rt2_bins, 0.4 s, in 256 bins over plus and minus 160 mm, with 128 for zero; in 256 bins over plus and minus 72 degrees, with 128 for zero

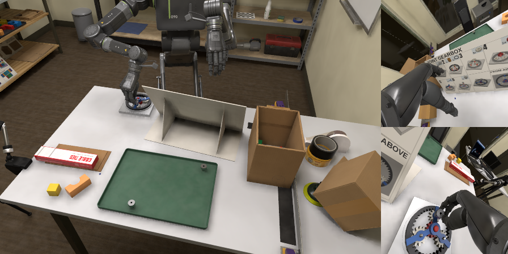R 513 -271 63, 1 0 -100, 87 -49 1, 1, tips 9 40 122, 25 61 126, 6 52 122, -10 43 56, -22 42 51. L 621 82 305, 0 0 -100, -100 0 0, 96, tips 15 12 123, 21 -106 124, 4 -106 125, -13 -107 122, -28 -104 102. Base. Camera 1611 -104 871, -73 8 -67, 9 100 2

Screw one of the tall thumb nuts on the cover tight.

0 128 126 128 128 127 127 254 128 128 128 128 128 128 128 127 127 128 128 128 128 128 128 128 128 128 128 128 128 0 128 128 128 128 128 128 128 128 128 128 128 128 128 128 128 128 128 128
